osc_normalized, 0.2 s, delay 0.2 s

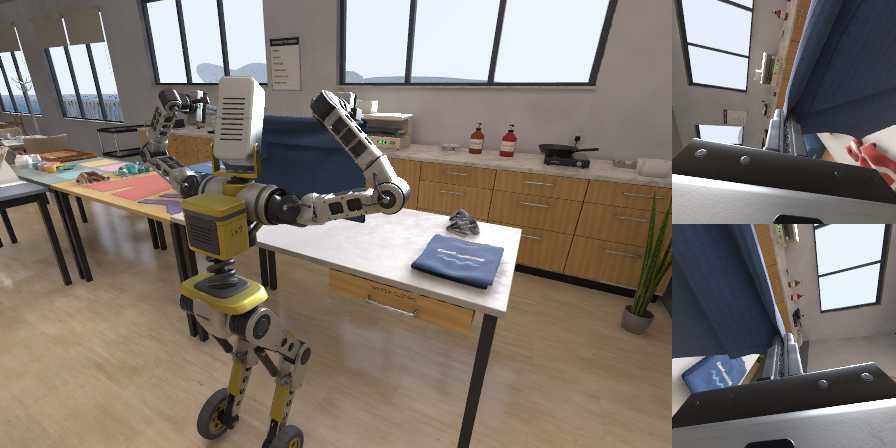R 270 -311 1356, 97 1 -23, 23 0 97, 3. L 265 313 1356, 97 1 -23, -23 0 -97, 4. Base. Camera -725 -811 1448, 80 47 -37, 51 -86 1

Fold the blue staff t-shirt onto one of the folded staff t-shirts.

[-0.044, 0.002, -0.018, -0.001, -0.018, 0.001, 0.97, -0.042, 0.001, -0.012, 0.012, -0.005, -0.005, 0.97, 0.000, 0.000, 0.000]
